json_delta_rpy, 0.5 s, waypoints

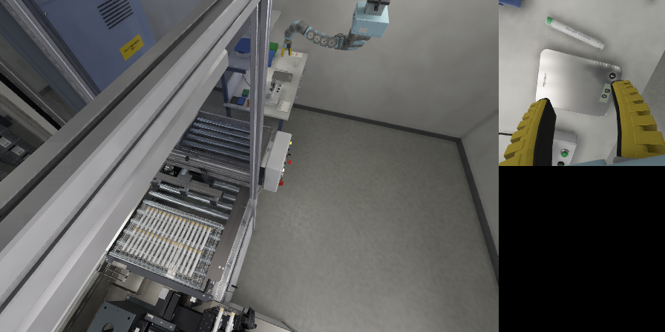R 386 586 211, 0 0 -100, 51 -86 0, 66. Base. Camera -1783 293 1379, 51 17 -84, 31 -95 0

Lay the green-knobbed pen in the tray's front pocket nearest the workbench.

{"arm": {"position": {"x": 26.5, "y": 9.6, "z": -4.8}, "rotation": {"roll": 0.2, "pitch": -0.1, "yaw": 19.8}, "grip": 0.60}}
